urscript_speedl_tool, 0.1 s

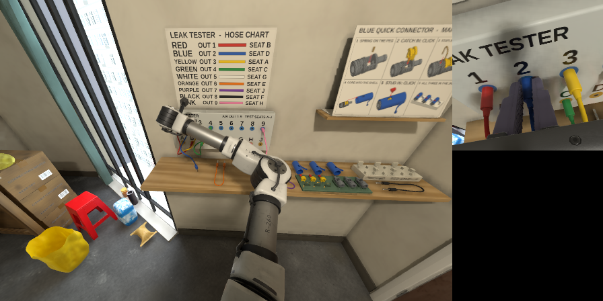R -176 293 662, 5 52 85, 100 0 -5, 12. Base. Camera 1368, 0 54 84, 100 0 0

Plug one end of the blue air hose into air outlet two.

speedl(in_tool([-0.007, -0.008, -0.032, 0.00, 0.00, 0.00]), a=5)
rq_move(192)
set_base([0.004, 0.000, 0.00])
